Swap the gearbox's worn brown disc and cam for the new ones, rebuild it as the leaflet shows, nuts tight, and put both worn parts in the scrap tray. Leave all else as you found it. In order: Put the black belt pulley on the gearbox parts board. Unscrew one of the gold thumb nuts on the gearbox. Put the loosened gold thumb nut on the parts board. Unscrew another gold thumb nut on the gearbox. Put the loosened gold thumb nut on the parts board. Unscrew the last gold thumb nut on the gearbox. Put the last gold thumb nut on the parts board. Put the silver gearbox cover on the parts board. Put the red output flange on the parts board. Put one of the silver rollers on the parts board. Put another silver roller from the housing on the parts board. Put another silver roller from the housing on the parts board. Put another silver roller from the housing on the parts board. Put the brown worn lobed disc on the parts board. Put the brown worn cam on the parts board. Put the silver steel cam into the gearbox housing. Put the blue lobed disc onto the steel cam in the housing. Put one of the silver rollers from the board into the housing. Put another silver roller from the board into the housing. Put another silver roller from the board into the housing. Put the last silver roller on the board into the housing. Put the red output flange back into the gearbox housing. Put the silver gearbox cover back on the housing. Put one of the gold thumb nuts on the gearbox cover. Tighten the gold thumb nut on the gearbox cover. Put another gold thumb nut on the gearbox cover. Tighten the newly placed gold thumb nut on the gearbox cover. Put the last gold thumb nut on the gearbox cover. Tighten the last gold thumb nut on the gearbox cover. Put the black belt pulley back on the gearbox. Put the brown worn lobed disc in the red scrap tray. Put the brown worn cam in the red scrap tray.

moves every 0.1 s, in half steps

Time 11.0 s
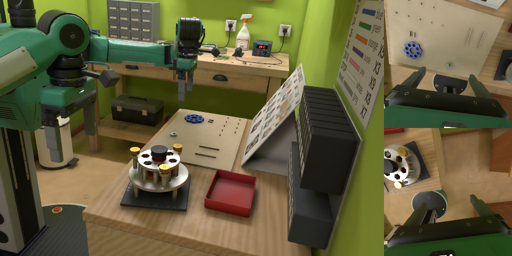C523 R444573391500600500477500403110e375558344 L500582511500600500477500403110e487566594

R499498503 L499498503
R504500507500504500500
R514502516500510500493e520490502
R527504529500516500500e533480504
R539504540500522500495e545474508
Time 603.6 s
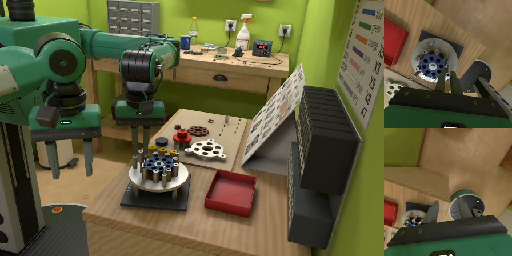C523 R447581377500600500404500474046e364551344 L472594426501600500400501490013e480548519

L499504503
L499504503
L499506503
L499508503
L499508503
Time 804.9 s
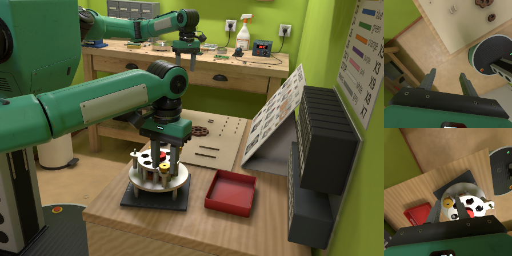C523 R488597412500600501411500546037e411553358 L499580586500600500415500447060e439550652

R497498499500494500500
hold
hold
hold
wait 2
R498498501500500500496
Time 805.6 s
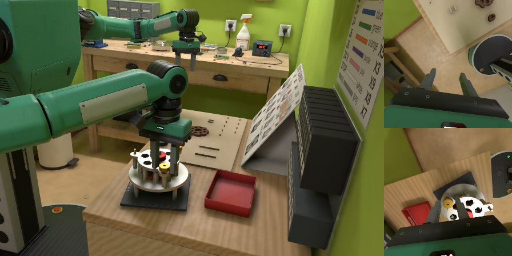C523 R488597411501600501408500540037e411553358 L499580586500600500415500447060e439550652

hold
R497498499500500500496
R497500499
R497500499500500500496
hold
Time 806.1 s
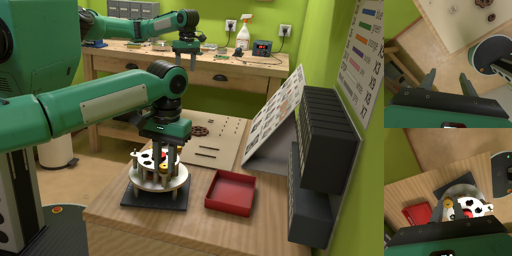C523 R488597411500600501408500540025e412553358 L499580586500600500415500447060e439550652

R498498501500500500496
hold
R498498501502500499496
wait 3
R498498501500500500505
hold
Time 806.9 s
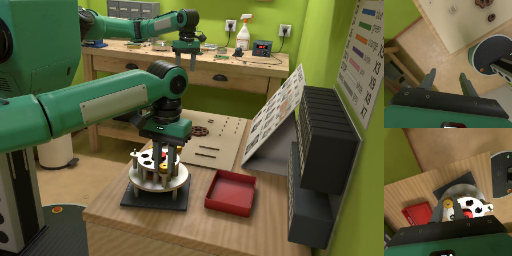C523 R488597411500600501408500540023e412553358 L499580586500600500415500447060e439550652

hold
R497498499
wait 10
R497498499500518500500
R497498499500550500500
R497498499500572500500
R497498499500580500500
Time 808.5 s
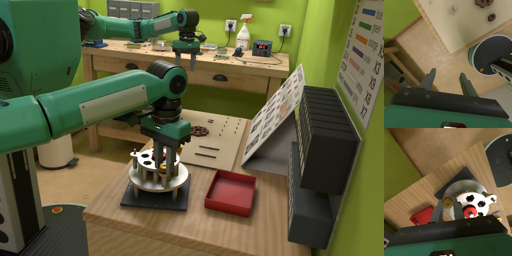C523 R488597411501600501425500566023e411554358 L499580586500600500415500447060e439550652

R498498501500582500500
R498498501500582500500
R497498499500582500500
R497498499500582500500
R497498499500582500500
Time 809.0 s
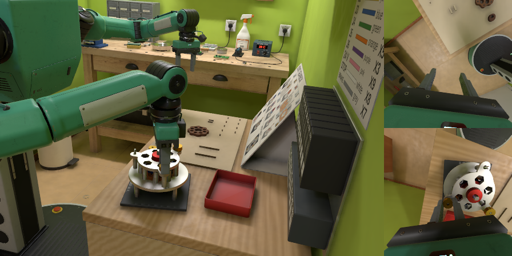C523 R488597411501600500490500599023e411556359 L499580586500600500415500447060e439550652

R497498499500582500500
R497498499500582500500
R498498501500580500500
R498498501500580500500
R498498501502582499500
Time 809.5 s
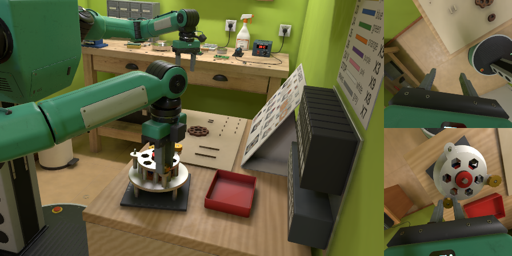C523 R488597411501600499560500580023e412558360 L499580585500600500415500447060e439550652

R497498499502582499500
R497498499500582500500
R498498501500582500500
R498498501502582499500
R498498501502580499500
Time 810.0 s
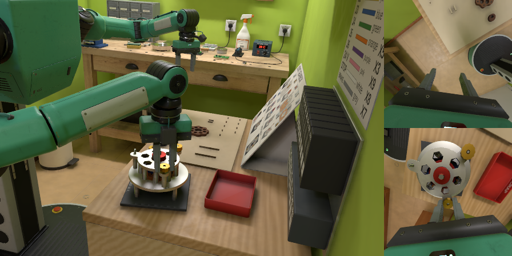C523 R488597411500600499598500517024e412561361 L499580585500600500415500447060e439550652

R497498499500582500500
R497498499500582500500
R497498499500564500500
R498498501500532500500
hold
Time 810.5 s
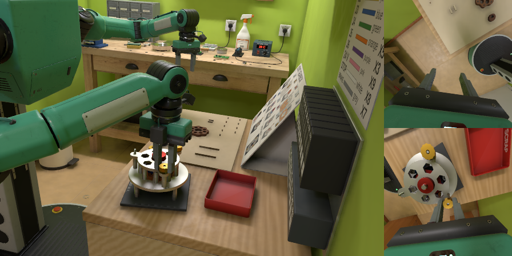C523 R488597411500600499592500460023e412563362 L499580586500600500415500447060e439550652

hold
R498498501500500500514
hold
hold
hold
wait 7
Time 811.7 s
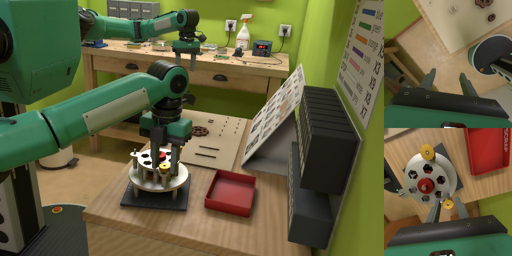C523 R488597411500600499591500460037e413563362 L499580586500600500415500447060e439550652

R497498499500486500500
R497498499500462500500
R497498499500444500500
R497498499500436500500
R497498497499436498500
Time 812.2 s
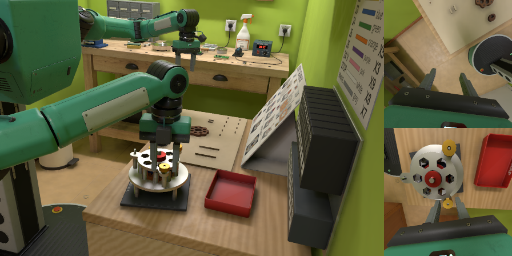C523 R488597411500600499600500500037e412562361 L499580586500600500415500447060e439550652

R497500499499438498500
R497500499500438500500
R500498500500436500500
R499498498500436500500
R497498499500436500500
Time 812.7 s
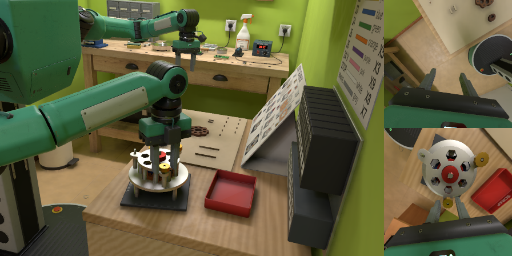C523 R488597411501600499583500555037e412560360 L499580586500600500415500447060e439550652

R498498501500438500500
R498498501500438500500
R498498501500436500500
R498498501500436500500
R498498501499438498500
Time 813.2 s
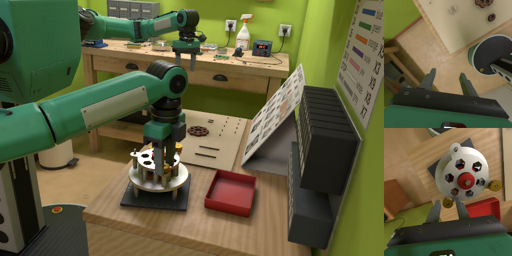C523 R488597411501600499539500592037e412558360 L499580586500600500415500447060e439550652

R497498499499438498500
R496498499500436500500
R497498499500436500500
R497500499500438500500
R497500499500438500500
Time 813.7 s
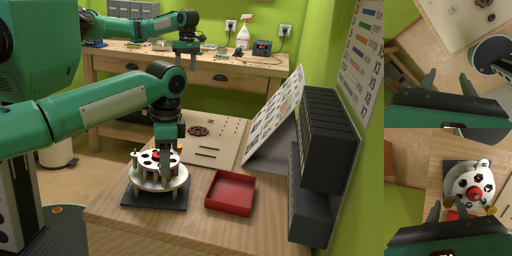C523 R488597411501600500483500599037e411557359 L499580586500600500415500447060e439550652

R498498501500436500500
R498498501500436500500
R497498499500438500500
R497498499500438500500
R497498499500436500500
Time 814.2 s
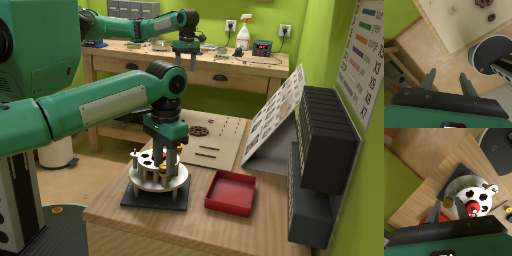C523 R488597411501600500431500573037e411556359 L499580586500600500415500447060e439550652

R498498501500436500500
R498498501500438500500
R498498501500452500500
R497500499500476500500
hold
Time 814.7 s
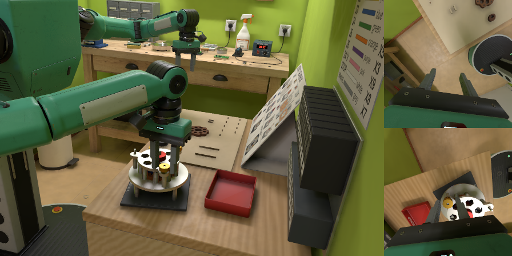C523 R488597411501600501409500541037e411555359 L499580586500600500415500447060e439550652

hold
R500498500
hold
hold
R497498499
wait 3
R497498499502500499496
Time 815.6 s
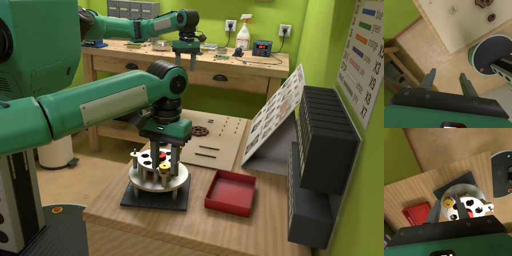C523 R488597411501600501409500541037e412555359 L499580586500600500415500447060e439550652

hold
R498498501500500500496
hold
R498500501500500500496
R497500499
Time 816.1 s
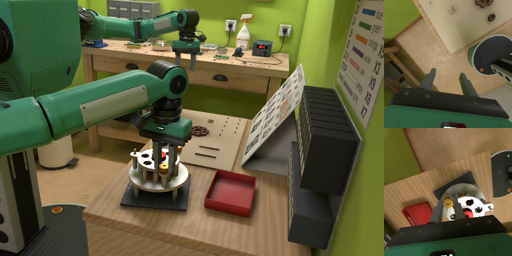C523 R488597412501600501409500541025e412555359 L499580586500600500415500447060e439550652

R497498499500500500496
hold
R497498499499500498496
hold
R497498499500500500496
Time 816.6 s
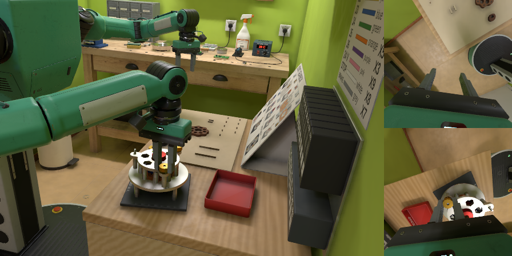C523 R488597411501600501409500541024e411555358 L499580586500600500415500447060e439550652

hold
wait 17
R497498499500518500500
R499498498500548500500
R499498498500572500500
R497498499500580500500
